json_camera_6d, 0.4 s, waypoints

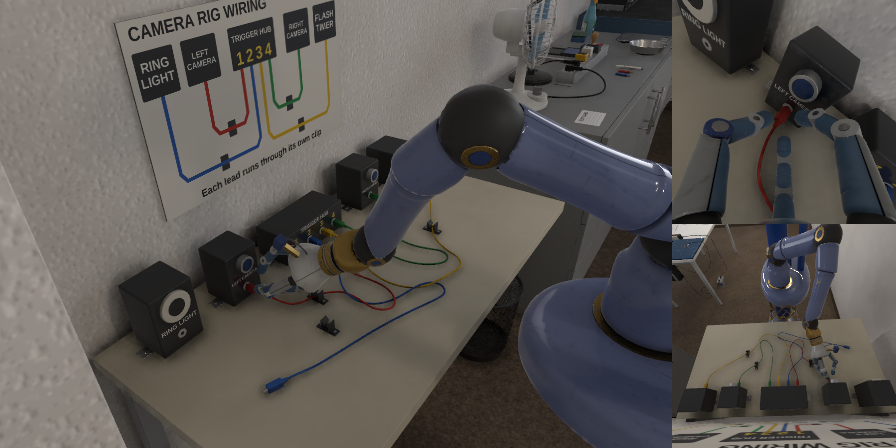R -134 112 992, -80 31 52, 36 -45 82, 31, tips 0 -24 146, 20 12 147, -20 11 147. Base. Camera 1456, -5 -84 -54
{"arm": {"position": [-0.134, 0.112, 0.992], "rotation": [-0.488, -0.836, -0.251, 0.356, -0.453, 0.817], "gripper": 0.031, "thumb": [0.000, -0.024, 0.146], "index": [0.020, 0.012, 0.147], "middle": [-0.020, 0.011, 0.147]}, "base": [0.000, 0.000, 0.000]}

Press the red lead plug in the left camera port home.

{"arm": {"position": [-0.138, 0.122, 0.991], "rotation": [-0.485, -0.839, -0.247, 0.355, -0.448, 0.821], "gripper": 0.031, "thumb": [0.000, -0.024, 0.147], "index": [0.020, 0.011, 0.147], "middle": [-0.020, 0.011, 0.147]}, "base": [0.000, 0.000, 0.000]}
